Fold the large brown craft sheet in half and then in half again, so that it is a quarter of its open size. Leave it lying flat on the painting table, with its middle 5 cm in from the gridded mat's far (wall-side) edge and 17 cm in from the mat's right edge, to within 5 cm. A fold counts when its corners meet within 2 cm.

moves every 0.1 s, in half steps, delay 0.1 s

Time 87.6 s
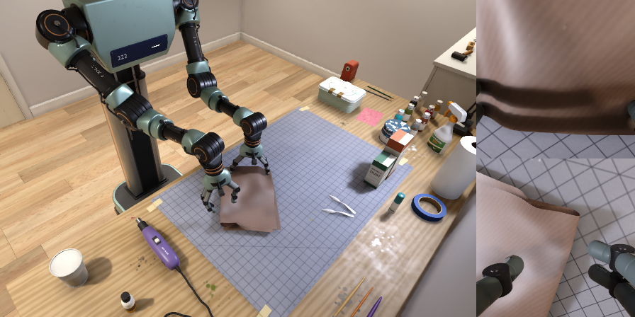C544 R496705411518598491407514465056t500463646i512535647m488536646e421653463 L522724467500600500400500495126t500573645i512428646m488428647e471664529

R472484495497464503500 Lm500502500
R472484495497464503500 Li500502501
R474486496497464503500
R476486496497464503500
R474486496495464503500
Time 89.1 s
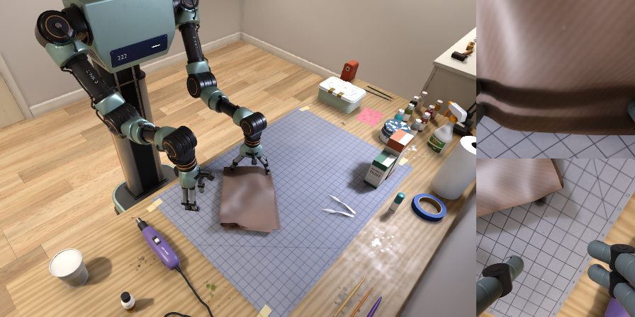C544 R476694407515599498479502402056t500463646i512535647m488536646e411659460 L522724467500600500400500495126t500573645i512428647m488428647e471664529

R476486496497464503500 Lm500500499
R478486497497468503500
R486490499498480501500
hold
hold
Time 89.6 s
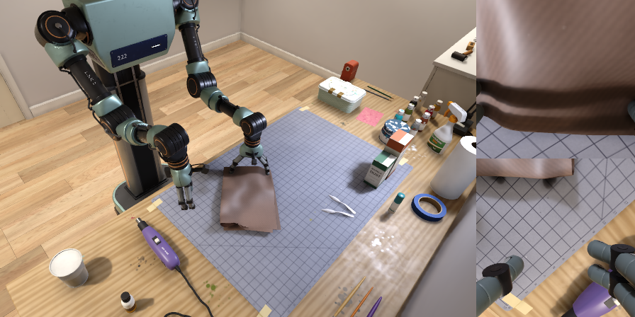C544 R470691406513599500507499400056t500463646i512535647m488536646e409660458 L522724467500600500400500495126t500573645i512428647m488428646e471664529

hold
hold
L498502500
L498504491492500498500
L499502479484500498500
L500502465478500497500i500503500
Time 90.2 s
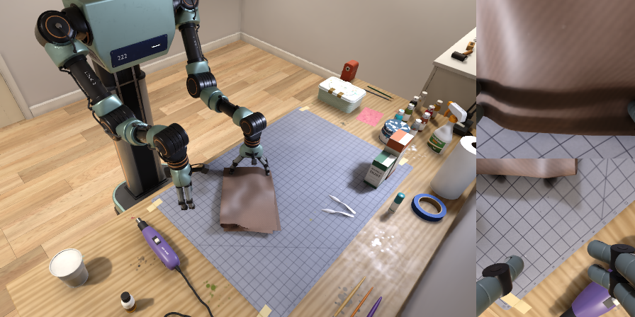C544 R470691406513599500507499400056t500463646i512535647m488536646e409660458 L522724465500600496400500495126t500573645i512428647m488428646e471664529

L501502453474500496500
L501502447472500495500i500502500m500500501
L501504447472500495500i500499500
L500504449474500496500i500498500
L501504447475498494500i500498500
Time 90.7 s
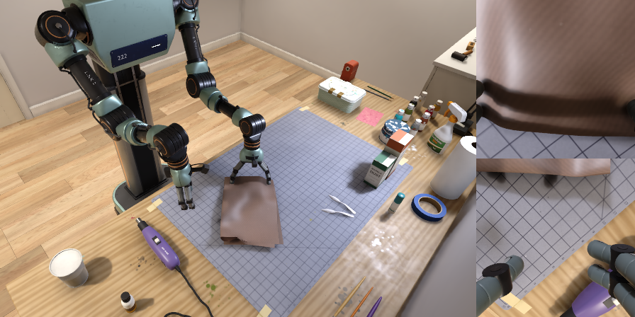C544 R470691406513599500507499400056t500463646i512535647m488536646e409660458 L522724452503596474400501495126t500572646i512430647m488427646e470665530

L501504447475498494500m500502501
L501504447476500496500t500498501
L501504447476500496500
L501504445477500494500m500503501
L501504447477500494500t500499501
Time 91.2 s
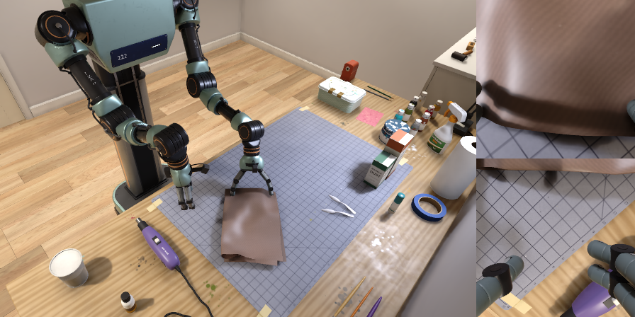C544 R470691406513599500507499400056t500463646i512535647m488536646e409660458 L523724438505589454400503494126t500573646i512428647m488427647e471663528

L501504447479500495500t500498501
L501504447479500495500m500503500
L500504449479500495500
L500506459483498496500
L499504471488498497500
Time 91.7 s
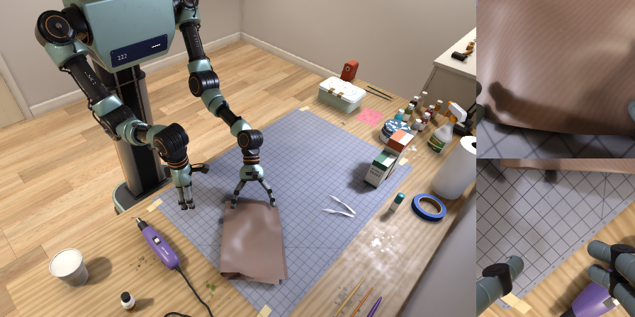C544 R470691406513599500507499400056t500463646i512535647m488536646e409660458 L524723424508578438400504493126t500574645i512428647m488429646e474660524

hold
L499504496497500497500m500501501
hold
hold
hold
hold
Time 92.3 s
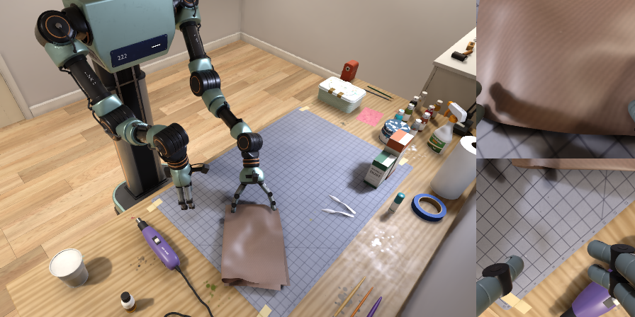C544 R470691406513599500507499400056t500463646i512535647m488536646e409660458 L524723421508575434400504492126t500574645i512428647m488429647e475658522

hold
R510492502499484504500t500501500i500499500m500499500 L496482507514502503500m500501500
R519486505496470509500 L497456514527502507500
R531478510496462509500 L501424523533502508500m500500501
R534472514496462507500 L502410533533502508500t500501500m500499500
R535468515497462505500 L506404543528502505500t500502499
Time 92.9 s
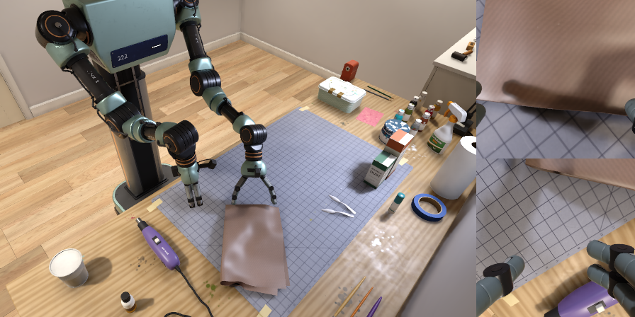C544 R475688407508600500528498404054t500464646i512535647m488536646e413657458 L524714424504586449400501494125t500571646i512428647m488429647e475656520

R538468513497462505500 L508404549524500502500
R538470513499464506500 L513408555521500499500
R538470512499464504500 L517410556516498496500
R538472512500462502500 L521418559513498491500
R538470513498462501500 L524420562509498488500
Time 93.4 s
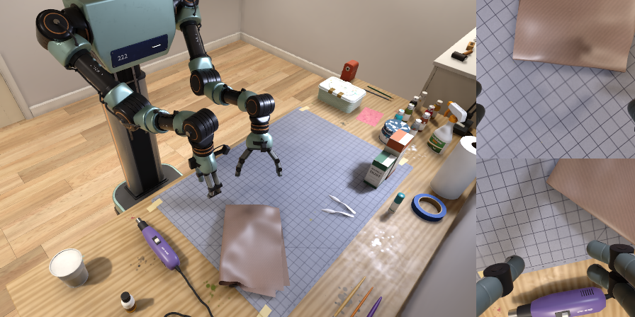C544 R485681410503600500559498419054t500464646i512535647m488536646e423648458 L527691438505594465400503494126t500573645i512428647m488429647e476655519

R536470513498464501500 L527424564507498489500
R536470513498464501500 L530428569504498491500
R538470513500462502500 L536432573502498490500
R538470513500462502500 L538436573500500492500
R536470511498462500500 L539440574498500491500
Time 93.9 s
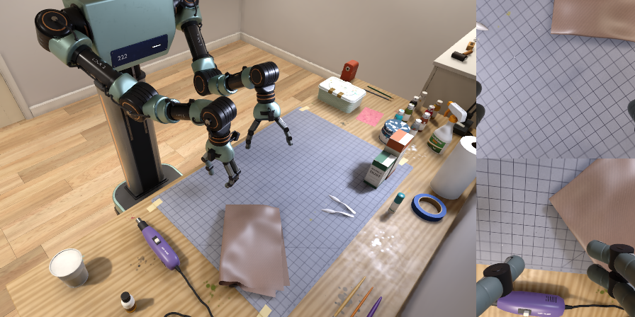C544 R495673413501600500583499444054t500464646i512535647m488536646e430637457 L536673455514594469401513492126t500573645i512428647m488429647e479657523

R536470513498462500500 L541444574496500493500
R536470513498462500500 L543450577494500492500
R536470513498464501500 L546454579491500494500
R536470511498464501500 L548458580493500496500
R534472513496462501500 L547462576495500497500
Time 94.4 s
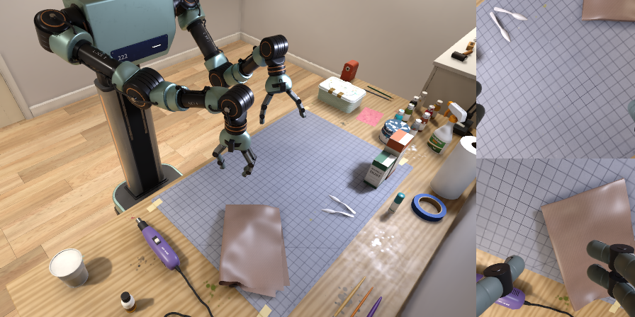C544 R505666416500600498597500475054t500464646i512535647m488536646e436624455 L548659475521591463402519491126t500573645i512428647m488429647e493659538

R526476511494462501500 L538470561
R517484508494466501500 L524480543
R505490503494478499500 L511488521
hold
L496498499
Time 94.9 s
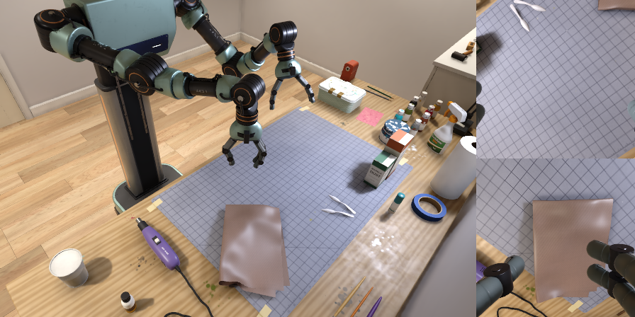C544 R512662417500600493600500502054t500464646i512535647m488536646e440613455 L556654487522590462402520491126t500573645i512428647m488429647e506656553

R494498499500500500500
hold
R495496503
hold
hold
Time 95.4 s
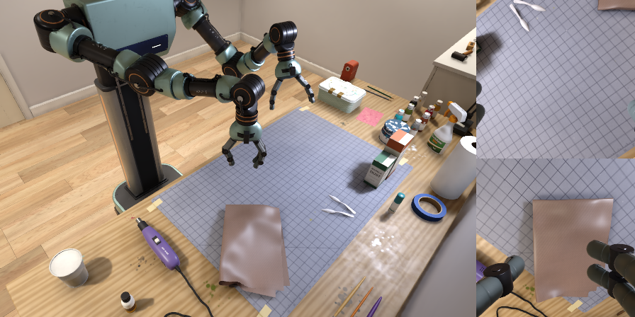C544 R512662417500600493600500502054t500464646i512535647m488536646e440613456 L556654487522590462402520491126t500573645i512428647m488429647e506656553

hold
L497498497
L497498497
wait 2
R494500501
R494506501e501498496 L496504499e499506494
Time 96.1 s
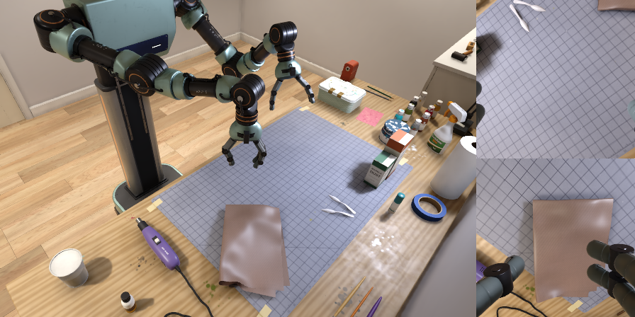C544 R512662417500600493600500502054t500464646i512535647m488536646e440613456 L556654486522590462402520491126t500573645i512428647m488429647e505656553

R496516501e501508496 L496516499e499518494
R495528503e501522496 L496530499e499532496
R495540503e500534498 L498540501e499540498
R494548501e499540498 L498548501e496544499
R494550501e499540498 L498550501e496546499
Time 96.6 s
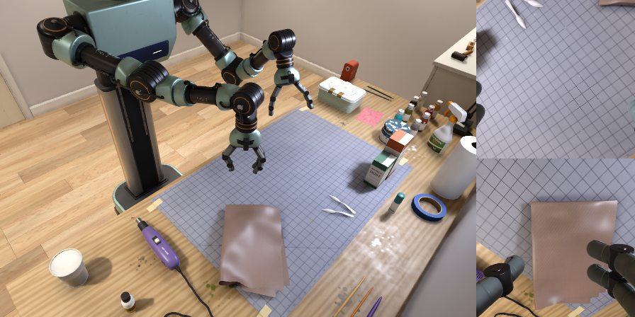C544 R512670417500600493600500502054t500464646i512535647m488536646e440619456 L556662486522590462402520491126t500573645i512428647m488429647e505661553

R494544501e501536496 L498544500e497544497
R495540503e500534498 L498540500e499542496
R496536501e500534498 L496536501e501540494
R496538501e500536498 L496538501e501542494
R494540501e501538496 L498538501e501542494
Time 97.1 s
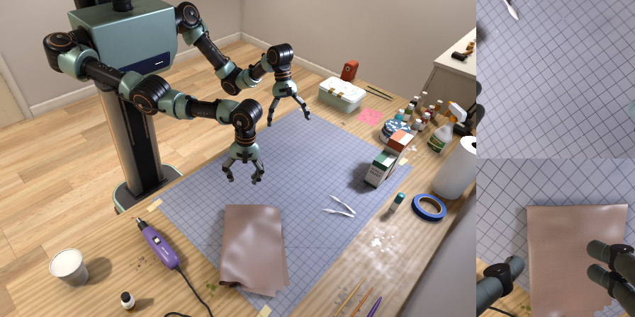C544 R512682417500600493600500502054t500464646i512535647m488536646e440630456 L556674486522590462402520491126t500573645i512428647m488429647e505673553

R493544502e500540498 L498542500e499544496
R493542502e500538498 L498540500e499542496
R495542503e500536498 L496542501e499542496
R496540501e501536496 L498540501e499542496
R496538501e501536496 L498538501e499542494
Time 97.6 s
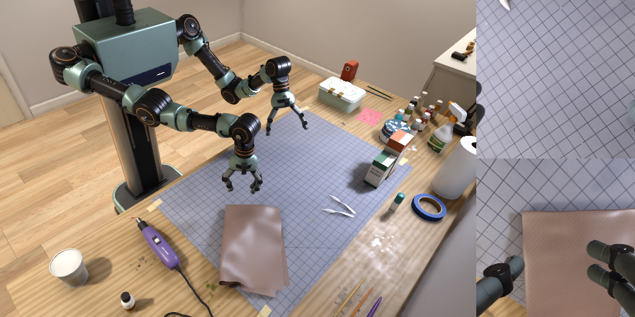C544 R512693417500600493600500502054t500464646i512535647m488536646e440642456 L556686486522590462402520491126t500573645i512428647m488429647e505685553

R494538501e501536496 L498538500e501540494
R494540501e500538498 L496540499e499542496
R494540501e500536498 L498538500e499540496
R496538501e500534498 L498536501e499540496
R496532501e501534496 L498532501e501538494
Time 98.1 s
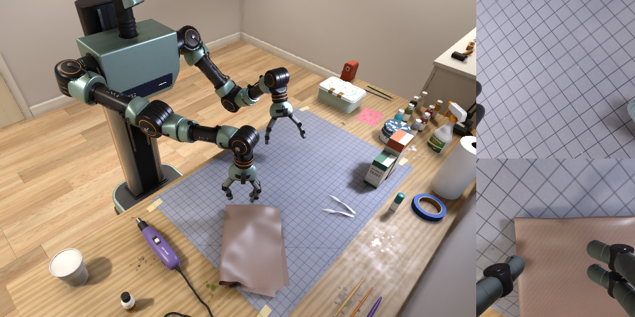C544 R512704417500600493600500502054t500464646i512535647m488536646e440653456 L556696486522590462402520491126t500573645i512428647m488429647e505696553

R496522501e501528496 L498522501e504532491
L498508500
hold
R495498503 L496498501
hold
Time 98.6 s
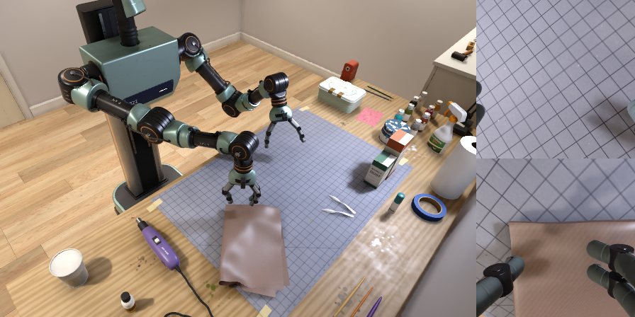C544 R512708417500600493600500502054t500464646i512535647m488536646e440659455 L556700486522590462402520491126t500573645i512428647m488429647e506702553

hold
R498500493501484496500t500498500i500502500m500501500
R500500484502470492500t500490500i500510500m500509500
R502500476500464490500t500487500i500513500m500512500
R505500470497462489500m500511500
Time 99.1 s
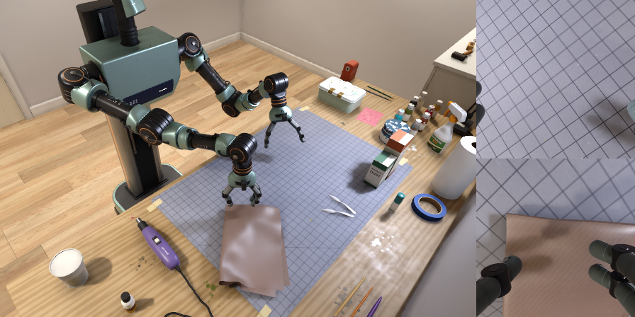C544 R512709415504600494599496516063t500459646i512539647m488539647e439660455 L556701486522590462402520491126t500573645i512428647m488429647e505702553

R508500467493462488500
R510500467493464488500
R508500467493464488500
R506500467491464487500
R508502469489466487500
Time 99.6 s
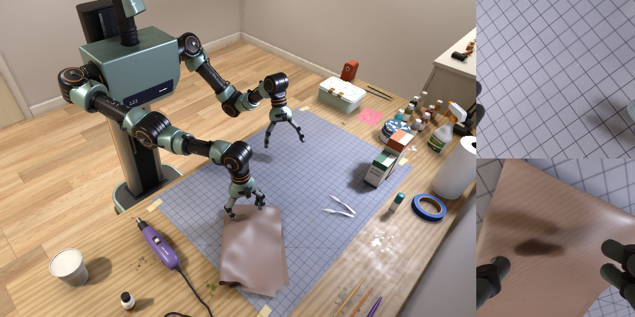C544 R516709406517598492587489548079t500451646i512548647m488548647e437661450 L556701486522590462402520491126t500573645i512428647m488429647e505702553

R508500469489466487500
R508500469489464487500
R508500469489466487500
R504500474489472487500
R503498480490480489500
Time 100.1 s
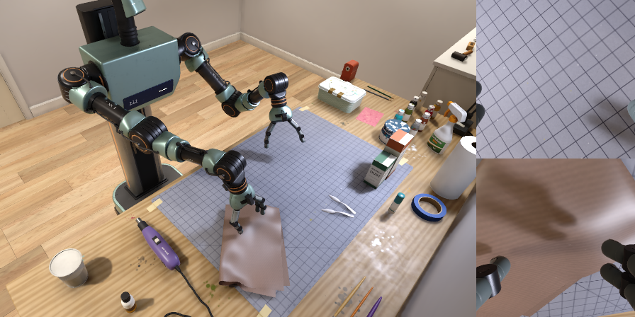C544 R519710397531595490566486574080t500451646i512548647m488548647e435663447 L556701486522590462402520491126t500573645i512428647m488429647e505702553

R502502484492482490500
R502498484492484490500
R501500486491484487500
R501500486489484487500
R501500486489482485500
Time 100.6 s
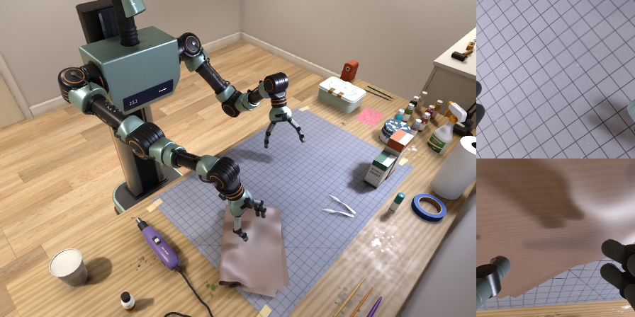C544 R521710393542590488552487585080t500451646i512548647m488548647e432667445 L556701486522590462402520491126t500573645i512428647m488429647e505702553

R501500486489482485500
R499500487489484485500
R500500492487486485500
R499500494487486485500
R499504494487486486500
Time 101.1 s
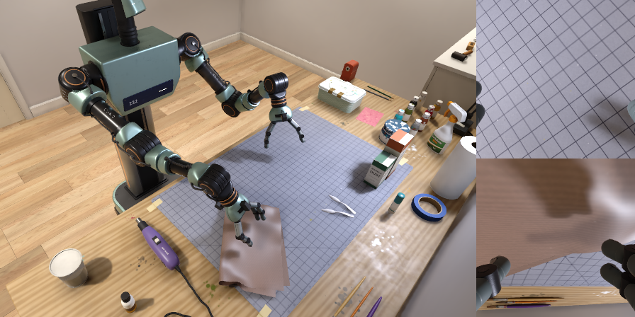C544 R522711389555582486537491592080t500451646i512548647m488548647e428676445 L556701486522590462402520491126t500573645i512428647m488429647e505702553

R502522492494494490500
R504542491
R506546493502502499500
R505538495
R503528497500502500500
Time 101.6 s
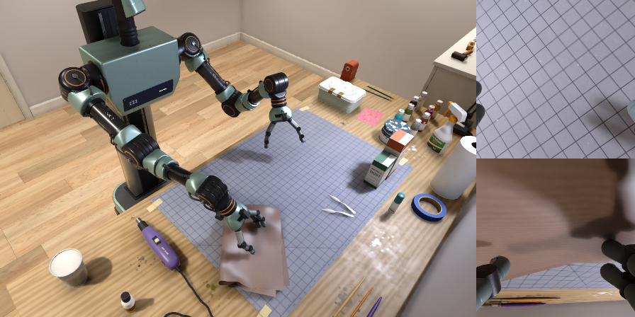C544 R524719387560579486533492594080t500451646i512548647m488548647e426679445 L556701486522590462402520491126t500573645i512428647m488429647e505702553

R500518498
R498508500
hold
hold
hold
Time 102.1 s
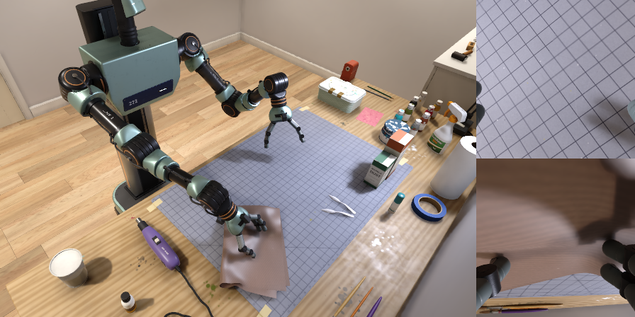C544 R525722386560579485534492594080t500451646i512548647m488548647e427678444 L556701486522590462402520491126t500573645i512428647m488429647e505702553

hold
R498502501
hold
R498502501
R496502501
hold
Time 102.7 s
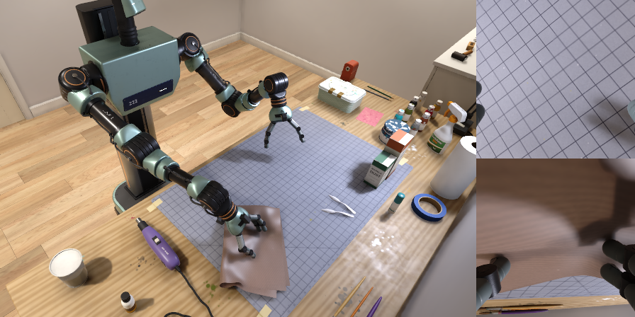C544 R525723386560579486534492594080t500451646i512548647m488548647e427677444 L556701486522590462402520491126t500573645i512428647m488429647e505702553

R498500501
Ri500499499
hold
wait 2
Rt500500499
R494500509501502504500i500500501
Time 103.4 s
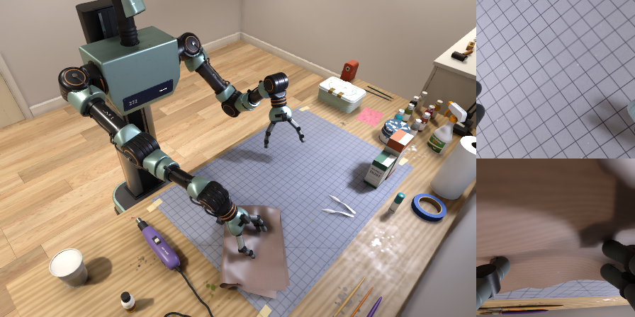C544 R525723386560579485534492594080t500451646i512548646m488548647e427678444 L556701486522590462402520491126t500573645i512428647m488429647e505702553

R490502516503506511500
R483502527507512520500
R475502535509518529500
R470504540511520530500t500500501
R470504540510520527500
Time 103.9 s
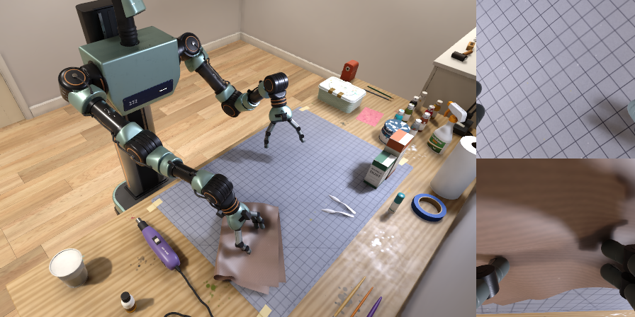C544 R522723391547587484542493590080t500451645i512547647m488548647e429676447 L556701486522590462402520491126t500573645i512428647m488429647e505702553

R468506539510520525500
R468506539511520523500
R466508539513522522500i500502500
R468508537513522522500t500501500
R466506539513522522500
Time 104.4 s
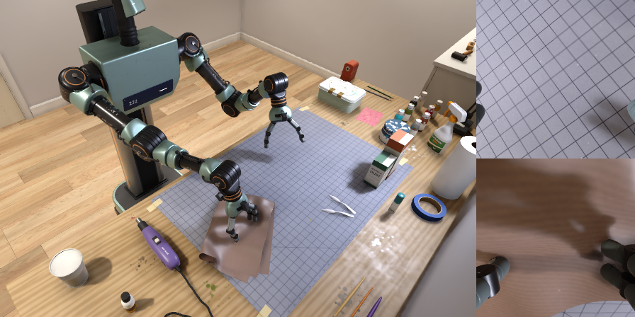C544 R514724401526596486559496580080t500450646i512547647m488548647e432676452 L556701486522590462402520491126t500573645i512428647m488429647e505702553

R466506539516522520500
R466506537516522520500i500501501
R466506537516522520500 L498498500
R466506537516520518500
R466506539518520517500
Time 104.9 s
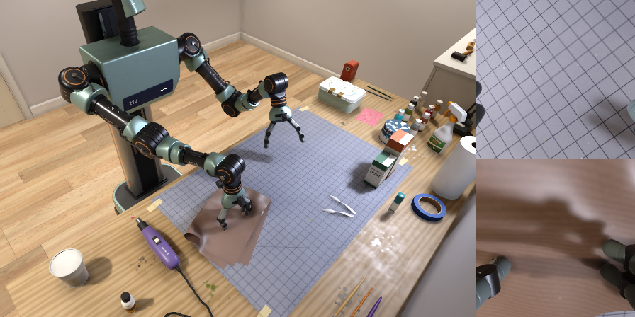C544 R506724410507600495575498567080t500452645i512549646m488548647e434674454 L556701486522590462402520491126t500573645i512428647m488429647e505702553

R466504537521522515500
R466504537521522514500t500499500
R465502535525522514500
R465502535530520513500
R468504529528518511500i500499499
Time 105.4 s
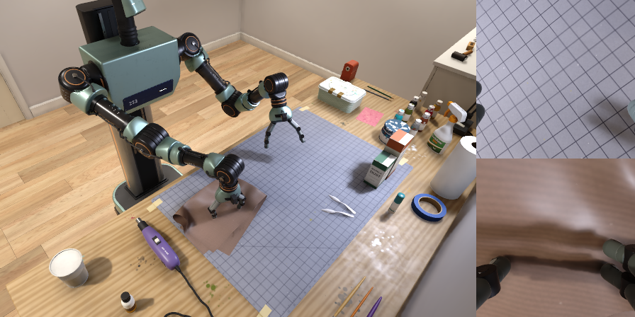C544 R498724420495599513586497551080t500451645i512549647m488548646e433675453 L556701486522590462402520491126t500573645i512428647m488429647e505702553

R476504521523512508500
R484504515515508506500
hold
hold
Rt500499500
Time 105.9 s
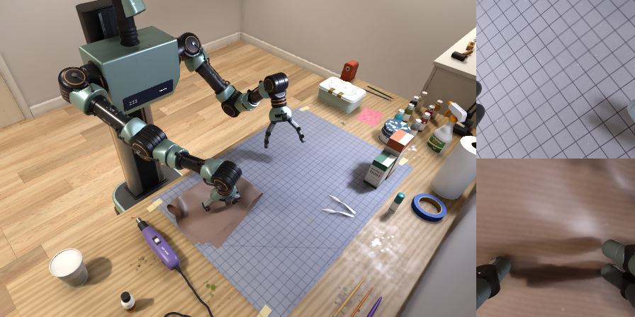C544 R494724424491595530591496541080t500451645i512548646m488548646e432674450 L556701486522590462402520491126t500573645i512428647m488429647e505702553

Rt500499501
R495492503494506507500m500500501
R497478503484514517500
R500458500478520521500
R501440496480520522500t500500499
R495442478482522516500t500501499
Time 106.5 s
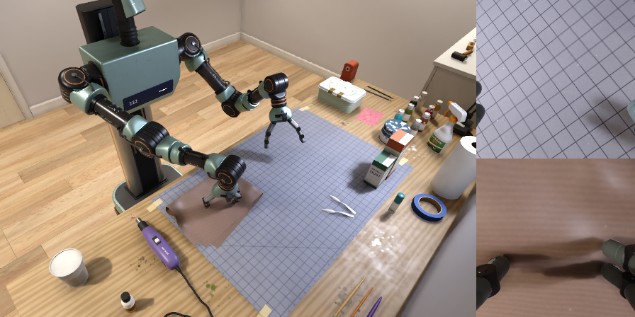C544 R494720424484596522594508533081t500450646i512548646m488549647e435671452 L556701486522590462402520491126t500573645i512428647m488429647e505702553

R489454462483522510500m500500499
R481468450484522504500
R479476445485522501500
R475486442486522497500
R475494442485522494500
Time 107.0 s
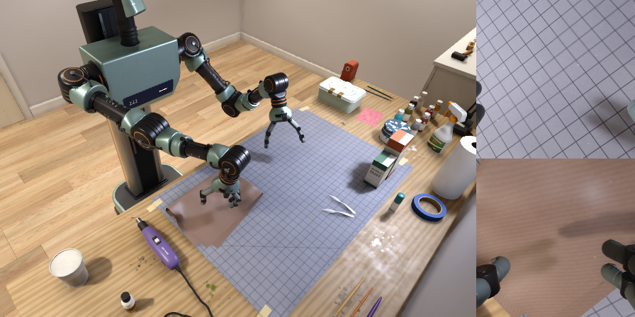C544 R491709414478597512597520512080t500451645i512548646m488548646e436660448 L556701486522590462402520491126t500573645i512428647m488429647e505702553

R472500439486524490500
R473500442489524487500
R473502444489524487500
R473504444489524487500
R476504455491522485500
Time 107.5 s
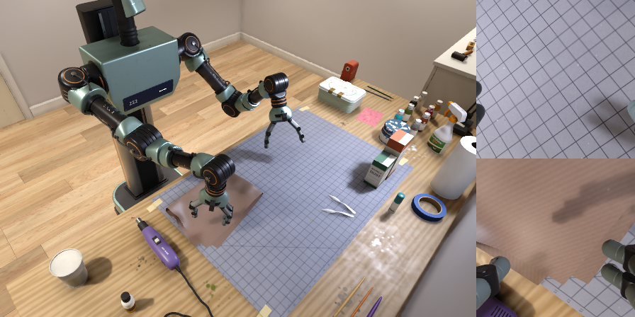C544 R486709398489599504599512488080t500451645i512548646m488548646e430668443 L556701486522590462402520491126t500573645i512428647m488429647e505702553

R481504467494522482500
R490502483497516487500
hold
hold
hold
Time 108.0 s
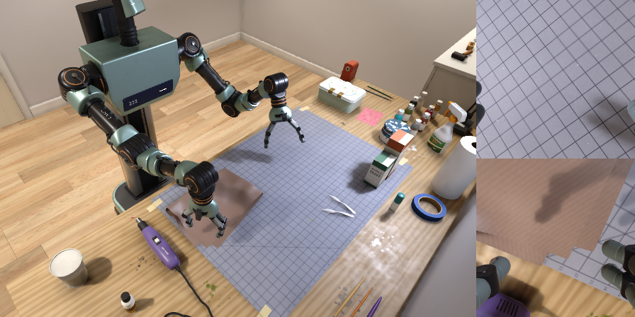C544 R482710390500600500596500473080t500451645i512548646m488548646e425675440 L556701486522590462402520491126t500573645i512428647m488429647e505702553

hold
hold
R496498501
hold
R496500499
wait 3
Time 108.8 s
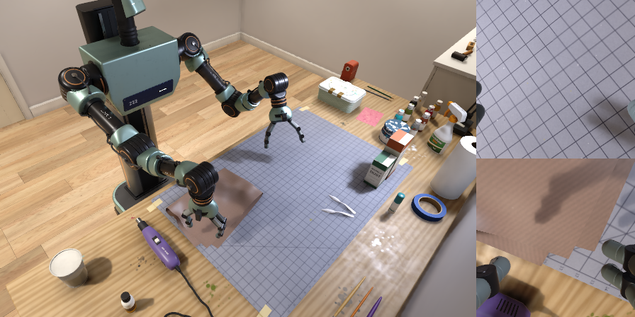C544 R482710390500600500596500473080t500451645i512548646m488548646e425675440 L556701486522590462402520491126t500573645i512428647m488429647e505702553

R501508496490496500500
R504518491480490499500
R507526489476488498500
R507526487476488498500
R505524487475488500500
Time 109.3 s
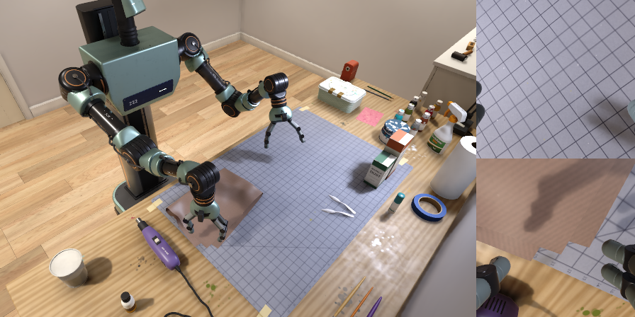C544 R484715388501599487598496480080t500451645i512548646m488548646e425680444 L556701486522590462402520491126t500573645i512428647m488429647e505702553

R505524489476488498500
R503528495
R499530498494498501500
R496524499
R498514501
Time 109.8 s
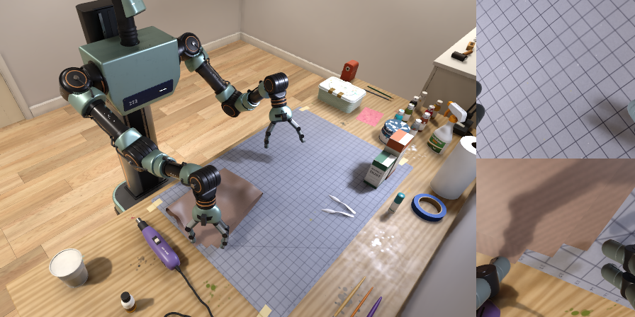C544 R485722385502596474599494487080t500451645i512548646m488548646e424686449 L556701486522590462402520491126t500573645i512428647m488429647e505702553

R498504501
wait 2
R498500501
R498502501
hold
R498504500t500499500
R500504500500500498500
hold
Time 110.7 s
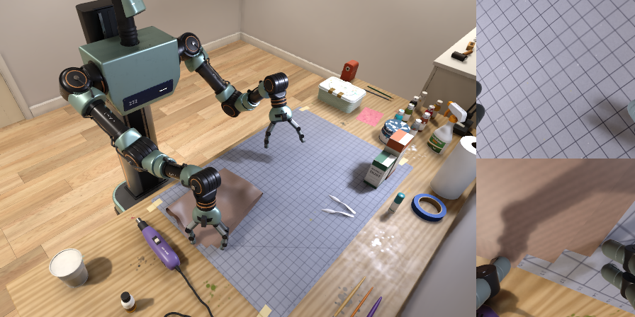C544 R485723385502596474599494487080t500451645i512548646m488548646e424687449 L556701486522590462402520491126t500573645i512428647m488429647e505702553

R498504501t500500501
Rt500500501
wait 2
Ri500499500m500499500
R498504500t500509500i500490500m500490500
R502504500500500500500t500512500i500487500m500487500
R504504499i500488500m500487500
R506502499500500498500t500510500i500488500m500488500
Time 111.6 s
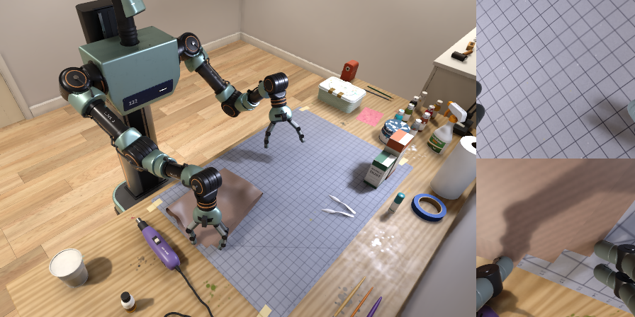C544 R485723385501596474599495487066t500456646i512539646m488539646e424686449 L556701486522590462402520491126t500573645i512428647m488429647e505702553

R504502499t500511500i500489500m500488500
R504502499t500511500i500495500m500495500
R506502499t500512500i500495500m500495500
R506502499501500496500t500502499i500498500m500498500
R506502501t500503499i500496500m500496500
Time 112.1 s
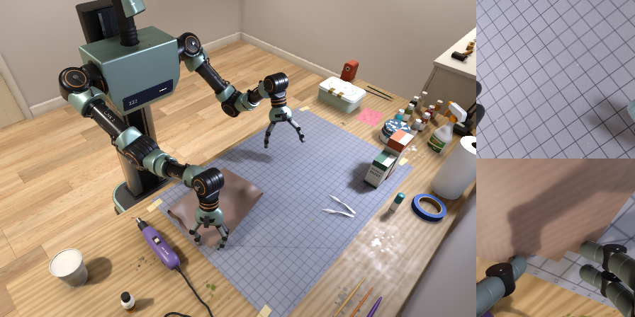C544 R487723385501597474599495486044t500467646i512528646m488528646e425684448 L556701486522590462402520491126t500573645i512428647m488429647e505702553

R504502499t500502499i500495500m500496500
R506502499
R504502501499500496500
R504502501t500504500m500498500
R504502501i500499500
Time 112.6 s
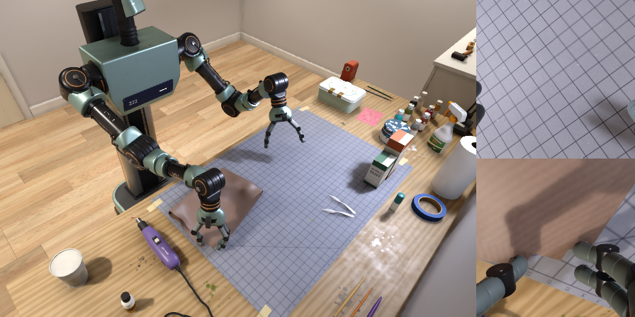C544 R488723384503596474599493486039t500467645i512523646m488524646e426683448 L556701486522590462402520491126t500573645i512428647m488429647e505702553

R506504499m500498500
R506502499i500499500
R506502499499498496500t500504500i500499500
R506504499i500499500m500499500
R504504501499500496500t500505500i500504500m500504500
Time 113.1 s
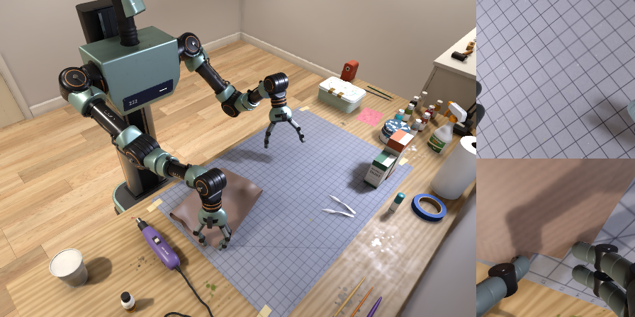C544 R490723384504596473599492487036t500469645i512522646m488522646e426682448 L556701486522590462402520491126t500573645i512428647m488429647e505702553

Rt500506500
Rt500506500
Rt500506500
hold
Rt500505500
hold
R500504502500498498500t500497500i500506500m500506500
R501506502500492498500t500494500i500507500m500507500
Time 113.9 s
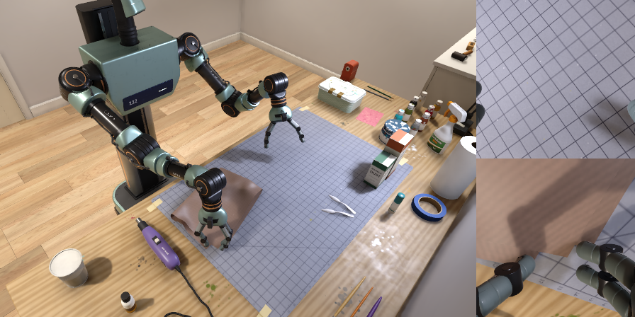C544 R490723384505596473599491487035t500474646i512526646m488526646e426683448 L556701486522590462402520491126t500573645i512428647m488429647e505702553

R503506505500486498500t500493500
R502506507500482498500t500493500
R502506507500482498500t500493500
R502506507502482499500t500494500
R501508506502484499500t500494500
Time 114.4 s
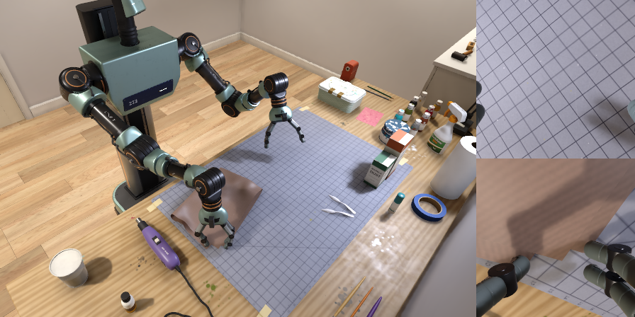C544 R492723385509596474600491498047t500468645i512533646m488532646e426684448 L556701486522590462402520491126t500573645i512428647m488429647e505702553

Rt500495501
R498508501500498500500
R498510501501500504500
R498512501501500506500
R498510501501500504500
